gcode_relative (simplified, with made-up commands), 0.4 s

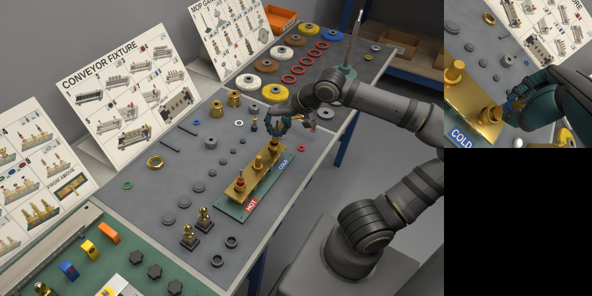R 369 -107 127, 0 0 -100, 100 9 0, 13, tips 13 26 104, 20 51 106, 5 52 105. Base. Camera 85 541 779, 41 -56 -72, -81 -59 -1

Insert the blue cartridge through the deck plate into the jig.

G91 G1 X-0.5 Y-0.4 Z-4.5 A0.8 B-1.5 C0.0 S0.2
